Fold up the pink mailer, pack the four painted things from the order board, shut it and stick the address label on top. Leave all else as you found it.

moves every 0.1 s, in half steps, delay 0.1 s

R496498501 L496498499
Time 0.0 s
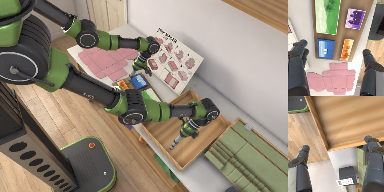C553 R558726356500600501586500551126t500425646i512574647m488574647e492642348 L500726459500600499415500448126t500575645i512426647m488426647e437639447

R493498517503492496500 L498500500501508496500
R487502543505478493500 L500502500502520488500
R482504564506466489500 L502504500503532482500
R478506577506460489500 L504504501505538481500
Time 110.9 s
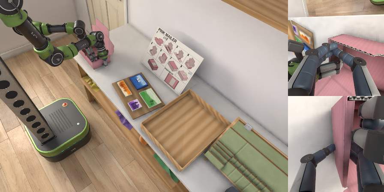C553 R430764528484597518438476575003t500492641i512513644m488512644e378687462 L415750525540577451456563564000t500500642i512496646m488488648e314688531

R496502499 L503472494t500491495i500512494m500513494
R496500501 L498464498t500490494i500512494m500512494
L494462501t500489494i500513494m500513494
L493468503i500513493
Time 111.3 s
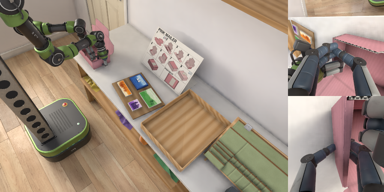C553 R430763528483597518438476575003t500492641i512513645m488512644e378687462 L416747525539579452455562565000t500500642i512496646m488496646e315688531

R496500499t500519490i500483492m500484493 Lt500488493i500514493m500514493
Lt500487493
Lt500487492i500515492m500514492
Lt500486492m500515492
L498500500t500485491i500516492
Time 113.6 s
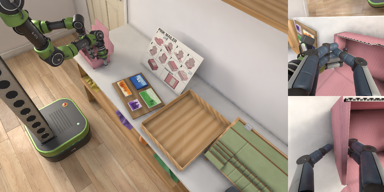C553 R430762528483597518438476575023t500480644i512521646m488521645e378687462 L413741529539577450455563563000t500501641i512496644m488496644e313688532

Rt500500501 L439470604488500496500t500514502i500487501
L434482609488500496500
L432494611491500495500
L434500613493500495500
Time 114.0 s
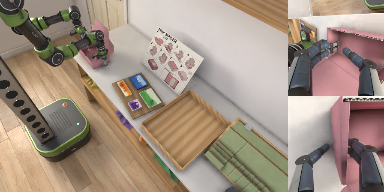C553 R430762528483597518438476575028t500477646i512522647m488522647e378687462 L404736546540573445456568558032t500525645i512476646m488476646e308689534

L434506613493500495500t500501500
L436508613493500495500
L438512612495500495500
L438520612495500495500
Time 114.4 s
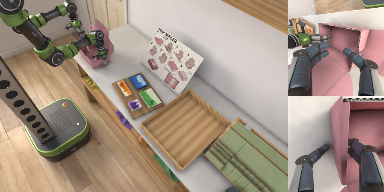C553 R430762528483597518438476575028t500477646i512522647m488522647e378687462 L393737565542569441459573555034t500526646i512475646m488475646e306689537

L442530610
L445538607496500497500
L449544603
L455542596498500498500
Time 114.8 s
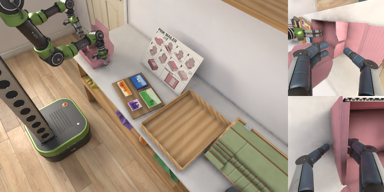C553 R430762528483597518438476575028t500477646i512522647m488522647e378687462 L384741583544566439461576552034t500527646i512475646m488475646e307688543

L460538585
L470528562
L482516536
L492506515
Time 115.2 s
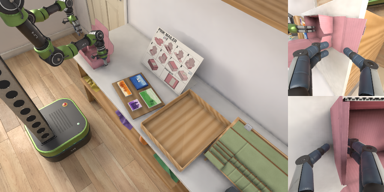C553 R430762528483597518438476575028t500477646i512522647m488522647e378687462 L377748598545564437462577551034t500527646i512475646m488475646e310686552

hold
L498498498500500500500
hold
hold
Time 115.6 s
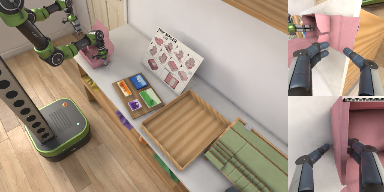C553 R430762528483597518438476575028t500477646i512522647m488522647e378687462 L376749600545564438461577551034t500527646i512475646m488475646e310685553

hold
hold
L500498498
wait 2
R498484498
R498464498
R496438497
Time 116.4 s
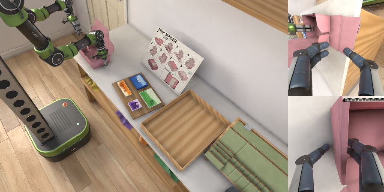C553 R430762528483597518438476575028t500477646i512522647m488522647e378687462 L376749600545564438461577551034t500527646i512475646m488475646e310685553

R496422497
R496420499502510502500
R498430502503524505500
R499452506505534505500
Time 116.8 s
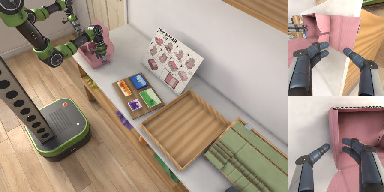C553 R429751528483597518439475575028t500477646i512522647m488522647e377687460 L376748600545564438462577551034t500527646i512475646m488475646e310685553

R499472508507540507500
R499488508507544507500
R498492510507544507500
R497494508507544507500
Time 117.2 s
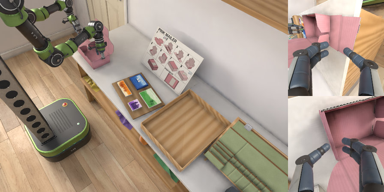C553 R429745530485596525457471586028t500477646i512522647m488522647e378687461 L376749600545564438461577551034t500527646i512475646m488475646e310685553

R497494508507544507500
R497494508509544505500
R496496510511544506500
R496496510514544504500
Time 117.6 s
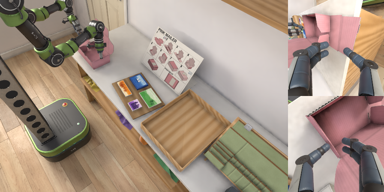C553 R429744531488594531478467592028t500477646i512522647m488522647e378687461 L376749600545564438461577551034t500527646i512475646m488475646e310685553

R497496508514544504500
R497496508514544504500
R496494510513544506500
R495494509511544506500
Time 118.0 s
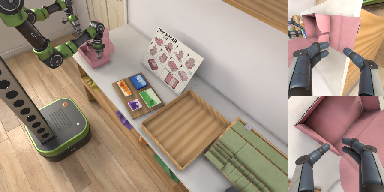C553 R429743533496591541506459591028t500477646i512522647m488522647e377688459 L376749600545564438461577551034t500527646i512475646m488475646e310685553

R495494509511544508500
R495496509509546509500
R495494509509546509500
R494494511506546511500
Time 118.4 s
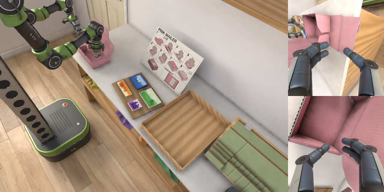C553 R429742535503588546527455585028t500477646i512522647m488522647e376688457 L376749600545564438461577551034t500527646i512475646m488475646e310685553

R494494511504544511500
R496494512502544510500
R496496512502542512500 L498504498
R494512513502542510500 L494528499500498500500
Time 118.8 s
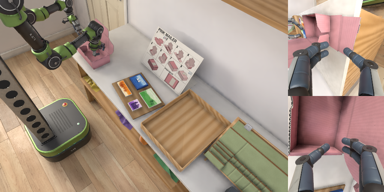C553 R428742537511587547554455571028t500477646i512522647m488522647e376688457 L376749600545564438461577551034t500527646i512475646m488475646e310685553

R489534517502538510500 L490554500500496500500
R485566518503526507500 L488570500
R481590515 L488570500502496500500
R484594512 L490560500502496500500
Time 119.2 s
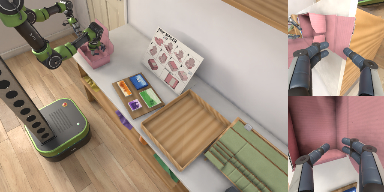C553 R427746540517588545570458557028t500477646i512522647m488522647e376688458 L375756600545564438461577550034t500527646i512475646m488475646e311685554

R489582508 L492548499
R495564505 L494528499
R498546502
R498526500
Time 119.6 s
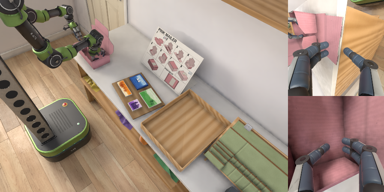C553 R425761542517588545572458555028t500477646i512522647m488522647e376688459 L374764600546564439460577550034t500527646i512475646m488475646e311684556

R498516498 L500500498
Rt500494502
Rt500492503
Rt500490503
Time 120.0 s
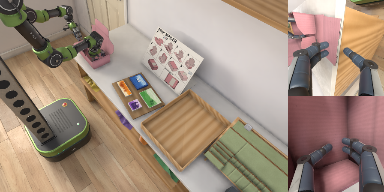C553 R425763542517588545572458555022t500483643i512522647m488522647e377687460 L373765600546564439460577550034t500527646i512475646m488475646e311684556

Rt500489504
Rt500488504
Rt500487504 L500500498
Rt500486504 L508502485
Rt500485504 L520504473
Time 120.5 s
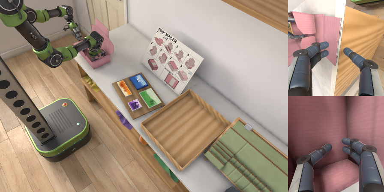C553 R425763542517588545572458555023t500482644i512522647m488522647e377687460 L374765600546564439460576550034t500527646i512475646m488475646e311684556

R500512498t500485505 L528502464
Rt500484505 L530498464
Rt500483505 L520488473
Rt500483504 L513478484
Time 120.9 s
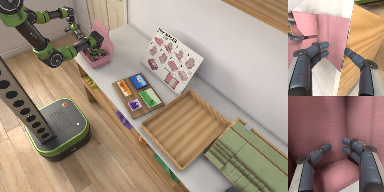C553 R425762542517588545572458555024t500480645i512522647m488522647e377687460 L378765595546565439460576550034t500527646i512475646m488475646e312685553

Rt500482504 L509470491
L509464491
Rt500481504 L513454484
L516444476
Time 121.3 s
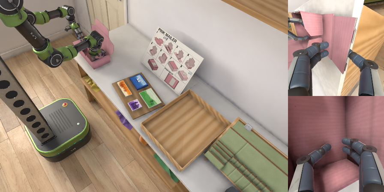C553 R425762542517588545572458555025t500480645i512522647m488522647e377687460 L379760593546565439460576551035t500527646i512475646m488475646e311686551

Rt500480504 L523434467
L529428460
Rt500480504 L533428455
Rt500479504 L535428455t500498500
